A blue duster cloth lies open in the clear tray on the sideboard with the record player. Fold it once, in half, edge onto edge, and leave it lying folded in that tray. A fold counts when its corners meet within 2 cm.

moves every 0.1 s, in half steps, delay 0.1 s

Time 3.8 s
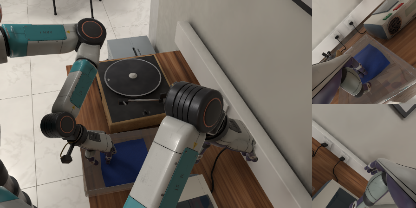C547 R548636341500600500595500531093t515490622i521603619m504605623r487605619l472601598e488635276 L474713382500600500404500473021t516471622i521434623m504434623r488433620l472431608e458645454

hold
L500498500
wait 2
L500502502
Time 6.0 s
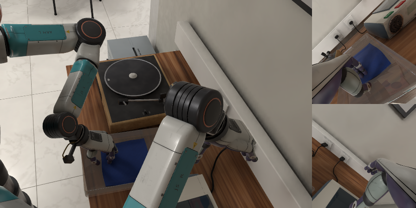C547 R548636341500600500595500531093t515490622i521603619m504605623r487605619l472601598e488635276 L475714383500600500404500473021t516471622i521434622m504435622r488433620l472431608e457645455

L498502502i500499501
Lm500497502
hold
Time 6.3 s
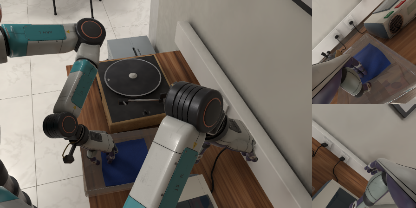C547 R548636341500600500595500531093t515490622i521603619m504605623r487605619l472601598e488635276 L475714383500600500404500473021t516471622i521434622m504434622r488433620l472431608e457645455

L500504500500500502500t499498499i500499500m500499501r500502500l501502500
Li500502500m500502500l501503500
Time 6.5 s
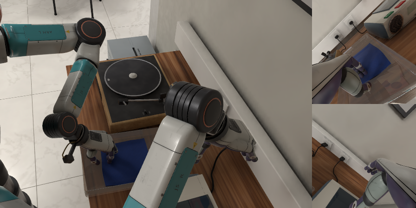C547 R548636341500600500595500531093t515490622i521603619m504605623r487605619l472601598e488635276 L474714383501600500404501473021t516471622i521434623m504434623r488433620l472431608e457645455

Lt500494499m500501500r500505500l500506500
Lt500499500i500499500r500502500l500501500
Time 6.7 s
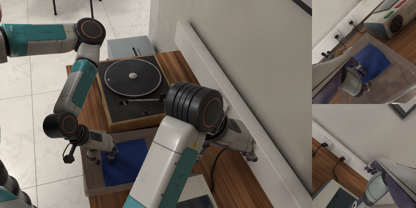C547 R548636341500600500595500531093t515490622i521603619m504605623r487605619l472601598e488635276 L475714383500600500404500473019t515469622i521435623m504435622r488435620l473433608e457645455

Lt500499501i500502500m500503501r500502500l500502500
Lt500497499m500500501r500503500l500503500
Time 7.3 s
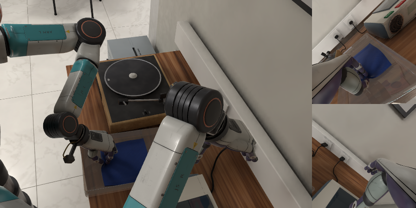C547 R548636341500600500595500531093t515490622i521603619m504605623r487605619l472601598e488635276 L475714383500600500404500473001t516457618i521441622m504439621r488441620l472439608e457645455

Lt501489495
Li499509498m500502500r500501500l500501500
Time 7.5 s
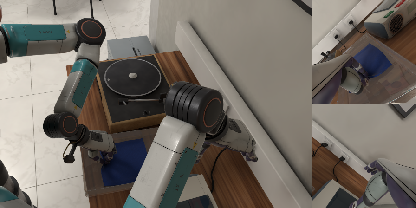C547 R548636341500600500595500531093t515490622i521603619m504605623r487605619l472601598e488635276 L475714383500600500404500473000t516456618i521441622m504441621r488442620l472440608e457645455

L498504500m500503499
Lt502489495r500502500l500502500
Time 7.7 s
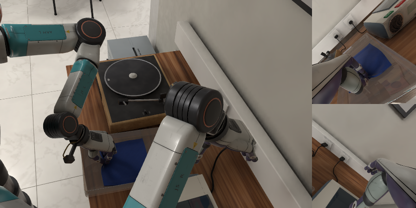C547 R548636341500600500595500531093t515490622i521603619m504605623r487605619l472601598e488635276 L475714383500600500404500473000t516456618i520441622m504442621r488443620l472441608e457645455

Li500510497m500503499r500502500l500502500
Lt502487495l500502500
Lt502487494m501503499
Lt502486494i500511497m501504500r500501500
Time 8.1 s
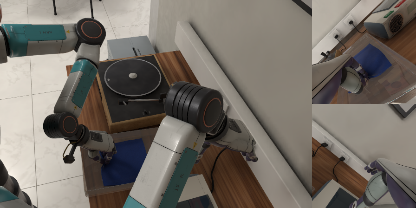C547 R548636341500600500595500531093t515490622i521603619m504605623r487605619l472601598e488635276 L475714383500600500404500473000t516455619i521441622m504443621r488445620l472443608e457645455

Li500512496m500504499l500501500
Lm500504499r500501500
Lt502486493i499512496m500504499r500501500l500501500
hold
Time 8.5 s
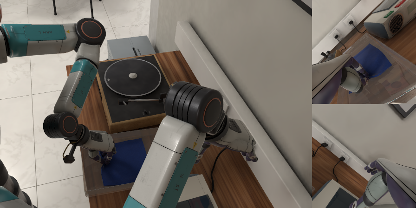C547 R548636341500600500595500531093t515490622i521603619m504605623r487605619l472601598e488635276 L475714383500600500404500473000t516455619i522442622m504443621r488446620l472444607e457645455

hold
L506488503497504510500
L517478506494508519500
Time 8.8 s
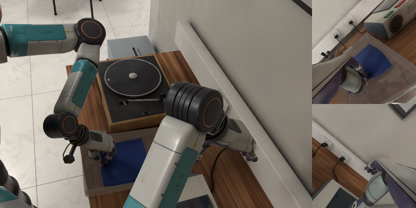C547 R548636341500600500595500531093t515490622i521603619m504605623r487605619l472601598e488635276 L475714383500600500404500473000t516455619i521442622m504444622r488446620l472444607e457645455

L529472509494506521500
L539470510496504522500
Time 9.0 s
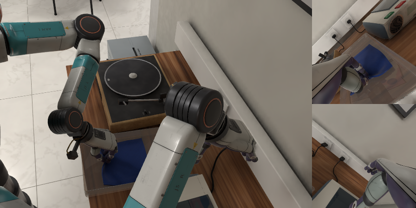C547 R548636341500600500595500531093t515490622i521603619m504605623r487605619l472601598e488635276 L476712383493600498403492476000t516455619i521442622m504444622r488446620l472444607e456642459

L551472509494506523500
L559476512494506521500e495470513
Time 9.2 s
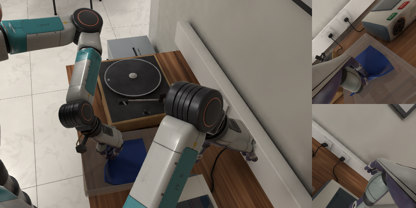C547 R548636341500600500595500531093t515490622i521603619m504605623r487605619l472601598e488635276 L480709384484599497404484478000t516455619i521442622m504444622r488446620l472444607e455639461

L564484516496504520500
L566490518496504522500
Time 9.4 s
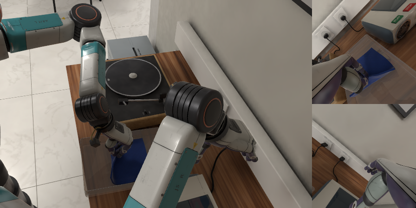C547 R548636341500600500595500530093t515490622i521603619m504605623r487605619l472601598e488635276 L486706386476597495405475481000t516455619i521442622m504444622r488446620l472444607e454636462

L566498516496504522500
L562506514496504520500
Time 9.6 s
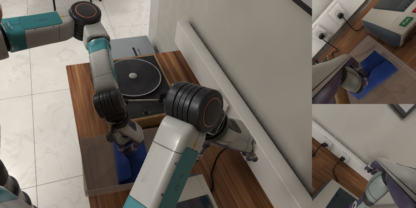C547 R548636341500600500595500530093t515490622i521603619m504605623r487605619l472601598e488635277 L494705388467594494407466482000t516455619i521442622m504444622r488446620l472444607e454634462

L551512513496504520500
L543518510496504520500
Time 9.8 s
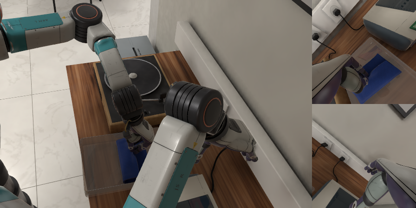C547 R548636341500600500595500530093t515490622i521603619m504605623r487605619l472601598e488635277 L500706390459591493410458485000t516455619i521442622m504444622r488446620l472444607e456635460

L531524507496504520500
L518528504498504520500
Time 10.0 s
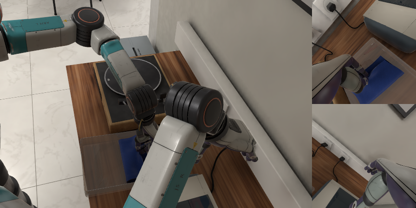C547 R548636341500600500595500530093t515490622i521603619m504605623r487605619l472601598e488635277 L505707391451587492414451487000t516455619i521442622m504444622r488446620l472444607e457637457

L508518503499504512500
L502504500e503496494
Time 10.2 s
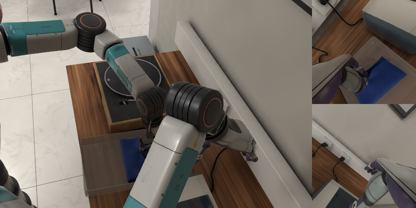C547 R548636341500600500595500530093t515490622i521603619m504605623r487605619l472601598e488635277 L507710391444582492418443489000t516455619i521442622m504444622r488446620l472444607e459640453

hold
hold
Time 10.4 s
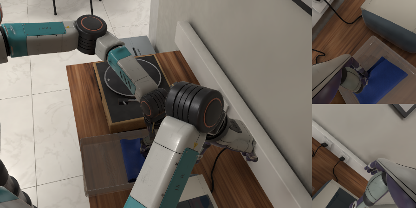C547 R548636341500600500595500531093t515490622i521603619m504605623r487605619l472601598e488635277 L507711391442581492419442490000t516455619i521442622m504444622r488446620l472444607e459640452

hold
hold
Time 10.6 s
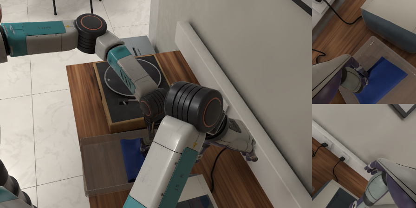C547 R548636341500600500595500531093t515490622i521603619m504605623r487605619l472601598e488635277 L507711391443582492419442490000t516455619i521442622m504444622r488446620l472444607e460639452

L506500501
L513500505
